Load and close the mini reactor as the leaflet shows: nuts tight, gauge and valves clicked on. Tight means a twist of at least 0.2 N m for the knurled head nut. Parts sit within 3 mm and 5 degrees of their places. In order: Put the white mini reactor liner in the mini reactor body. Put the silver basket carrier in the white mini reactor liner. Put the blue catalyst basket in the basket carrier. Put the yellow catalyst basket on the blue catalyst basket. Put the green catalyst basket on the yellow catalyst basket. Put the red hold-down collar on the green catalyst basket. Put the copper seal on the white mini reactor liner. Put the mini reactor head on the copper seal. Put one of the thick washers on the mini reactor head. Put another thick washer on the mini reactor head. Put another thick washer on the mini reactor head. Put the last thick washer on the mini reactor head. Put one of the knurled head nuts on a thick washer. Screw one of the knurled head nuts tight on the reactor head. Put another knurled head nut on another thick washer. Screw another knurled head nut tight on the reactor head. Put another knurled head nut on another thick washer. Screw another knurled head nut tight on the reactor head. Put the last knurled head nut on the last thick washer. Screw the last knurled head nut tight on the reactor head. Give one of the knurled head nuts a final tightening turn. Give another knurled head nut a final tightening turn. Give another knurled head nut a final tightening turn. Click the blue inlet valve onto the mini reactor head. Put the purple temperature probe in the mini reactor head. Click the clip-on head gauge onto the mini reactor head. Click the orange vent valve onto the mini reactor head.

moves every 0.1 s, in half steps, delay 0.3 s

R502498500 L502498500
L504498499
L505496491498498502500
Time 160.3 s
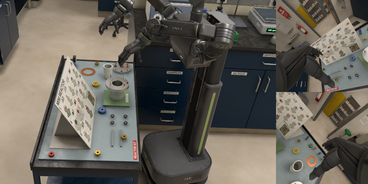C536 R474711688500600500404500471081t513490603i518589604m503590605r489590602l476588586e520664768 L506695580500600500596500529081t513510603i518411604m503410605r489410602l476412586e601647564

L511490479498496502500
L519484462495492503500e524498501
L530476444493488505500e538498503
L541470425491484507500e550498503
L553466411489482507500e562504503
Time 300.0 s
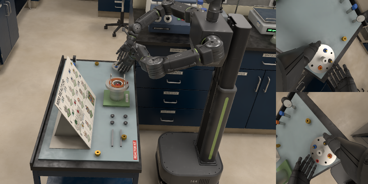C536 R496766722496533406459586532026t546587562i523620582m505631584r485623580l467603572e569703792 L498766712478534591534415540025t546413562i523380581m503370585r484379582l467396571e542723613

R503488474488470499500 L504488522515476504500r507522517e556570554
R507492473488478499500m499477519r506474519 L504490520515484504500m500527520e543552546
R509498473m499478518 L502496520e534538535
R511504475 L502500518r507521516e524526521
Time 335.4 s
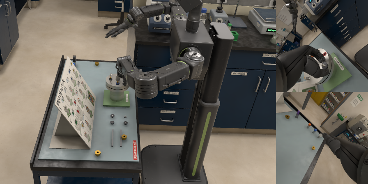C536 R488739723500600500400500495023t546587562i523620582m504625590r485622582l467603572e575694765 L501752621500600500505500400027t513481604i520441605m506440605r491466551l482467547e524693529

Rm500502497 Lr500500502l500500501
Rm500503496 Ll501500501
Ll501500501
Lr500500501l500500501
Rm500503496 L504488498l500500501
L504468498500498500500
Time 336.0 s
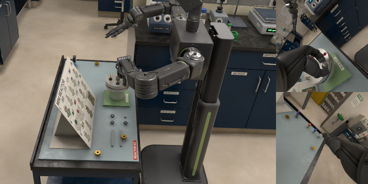C536 R488739723500600500400500495023t546587562i523620582m504626590r485622582l467603572e575694765 L501752621500600500505500400027t513481604i520441605m506440605r491466555l482467549e524693529

L505450487500494500500
L505442469500486500500
L509454449500478500500t500501500i500498500m500499500
L511476432500474500500
L511508420500470500500
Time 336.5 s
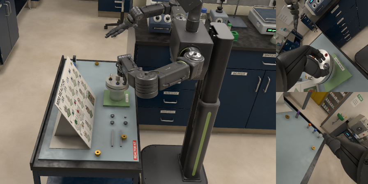C536 R487739723500600500400500495023t546587562i523620582m504626589r485622582l467603572e575694765 L501748621500600500506500400027t513481604i520441605m506440605r491466555l482467550e525691528

L512540410500466500500t500501500
L512566406500460500500
L514584408500458498500
L514594410500456500500
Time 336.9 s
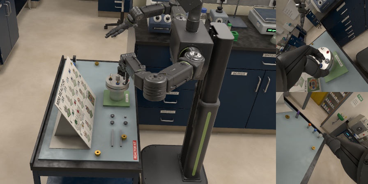C536 R488739723500600500400500495024t546587562i523620582m504626589r485622582l467603572e575694765 L503743612500600500519500402029t512481604i520439605m506440605r491466555l482467550e534689521

Rm500499500 L515600414500456500500
Rm500503496 L515600414500456500500
L513598418500458500500
L512586424498462500500
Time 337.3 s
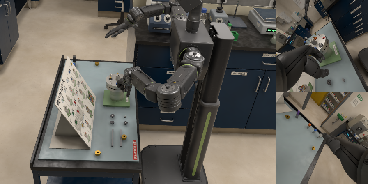C536 R488739723500600500400500495024t546587562i523620582m504626589r485622582l467603572e575694765 L504755597500600500540500409030t512482604i520439605m506440605r491466555l482467550e548695512

Rm500503496 L511568434498470500500
L509544451498478500500
Rm500499500 L505524471
Rm500503497
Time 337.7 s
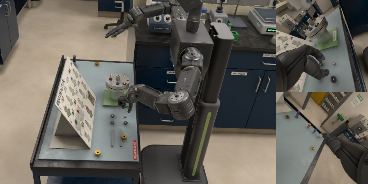C536 R488739723500600500400500495024t546587562i523620582m504626589r485622582l467603572e575694765 L506771584500600501561501421030t512482604i520439605m506440605r491466555l482467550e560700508

hold
hold
Rm500500499
Rm500500499 L502500500
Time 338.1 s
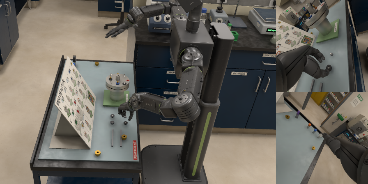C536 R488739723500600500400500495023t546587562i523620582m504625590r485622582l467603572e575694765 L507777578500600500568500427030t512482604i520439605m506440605r491466555l482467550e564701507

Rm500500499 L500510498
Rm500503496 L498520498
Rm500503496 L498532498
L498538498e477508507
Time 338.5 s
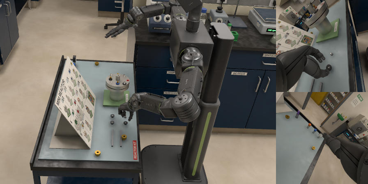C536 R488739723500600500400500495024t546587562i523620582m504626589r485622582l467603572e575694765 L507777578500600500568500427030t512482604i520439605m506440605r491466555l482467550e564701507

L500536498
L502528498
L502518500
hold
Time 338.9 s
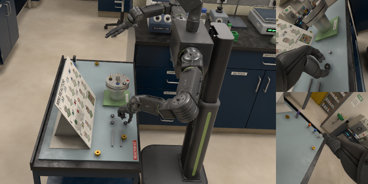C536 R488739723500600500400500495024t546587562i523620582m504626589r485622582l467603572e575694765 L506781577500600500568500427030t512482604i520439605m506440605r491466555l482467550e562702508

hold
Lt500497500i500502500m500502500
Lt500495500i500505500m500505500
Rm500499500 Lt500495500
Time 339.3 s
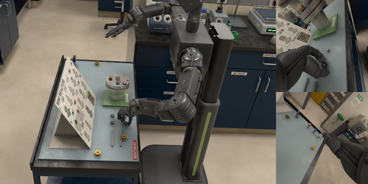C536 R488739723500600500400500495024t546587562i523620582m504626589r485622582l467603572e575695765 L506785577500600500568500427030t512482604i520439605m506440605r491466555l482467550e560703509

Rm500503496 Lt500496500i500505500m500505500
Lt500496500i500505500m500505500
Lt500496500i500505500m500505500
Rm500503496 Lt500501500i500505500m499500500
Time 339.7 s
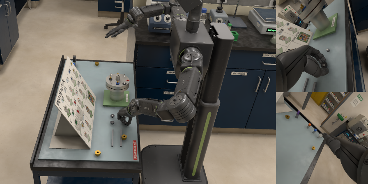C536 R488739723500600500400500495023t546587562i523620582m504625591r485622582l467603572e575695765 L506785577500600500568500427021t513477604i520444605m506444605r491466555l482467550e560703509

Lt501492498i499503499m499503499
Rm500499500 Lt502484495i499505498m499506497r500500497l501500498
Rm500503497 Lt502480493i499507497m500508496
Lt501486495i499507497m500506497
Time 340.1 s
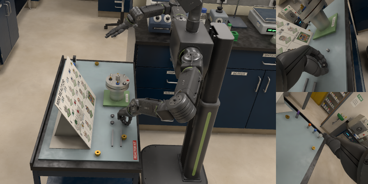C536 R488739723500600500400500495024t546587562i523620582m504626589r485622582l467603572e575695765 L506785577500600500568500427017t512477605i520448606m505447605r491466555l482467550e560703509

Lt501486496i498509497m500506498r500500498l501500498
Rm500500499 Lr500500498
Rm500500499 Lr500500498l500500498
Rm500500499 Lt502485495i499510497m500507497r500500498l500500498
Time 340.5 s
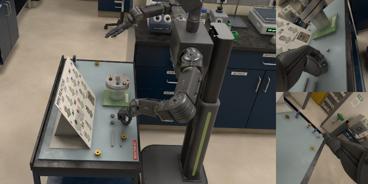C536 R488739723500600500400500495024t546587562i523620582m504628587r485622582l467603572e575695765 L506785577500600500568500427014t513474604i520447605m505448604r491466553l482467548e560703509

Rm500503496 Lt502484495r500500498
Rm500503496 Lr500500498l500499498
Lt502483494r500499498
hold
